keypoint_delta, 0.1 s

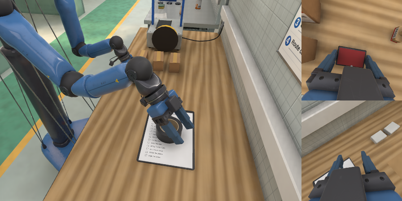R 100 440 350, 58 70 -41, -57 0 -82, 58. L -89 645 939, 42 91 -8, -17 0 -99, 89. Camera 672, 0 67 74, 100 -1 0

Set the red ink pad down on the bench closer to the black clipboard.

R500500500 L500478500502499509499499490
